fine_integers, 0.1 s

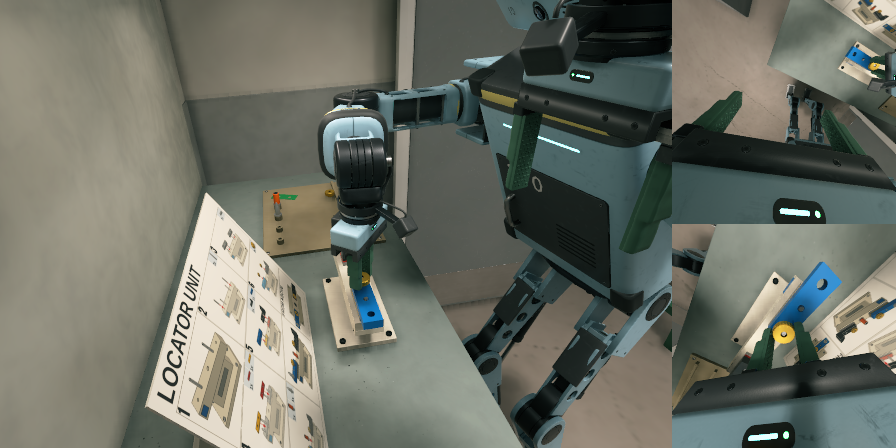R 510 13 984, 0 -2 -100, 77 63 -1, 29. L 432 291 1239, 0 0 -100, 0 -100 0, 110. Base. Camera 721 501 1407, -28 -81 -51, -93 36 -5
51024,1268,98372,13375,28297,-233,2899,43180,29126,123906,31400,4,-68,11000,0,0,0

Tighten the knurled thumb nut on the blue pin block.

50957,1391,98373,20189,23874,-122,0,43162,29164,123897,31397,4,-67,11000,-27,-14,1
